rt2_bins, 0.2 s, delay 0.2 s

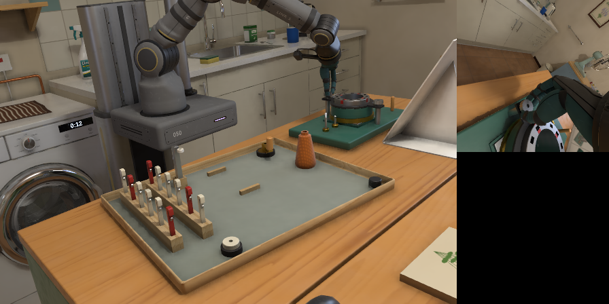R 372 379 959, 0 -1 -100, -42 91 -1, 19, tips 11 21 104, 18 53 105, 3 52 105. Base. Camera 1102 -629 1264, -72 59 -36, 66 75 -9

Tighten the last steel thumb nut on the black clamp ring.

0 127 128 127 127 128 63 243 128 129 127 128 128 128 128 128 128 128 128 128
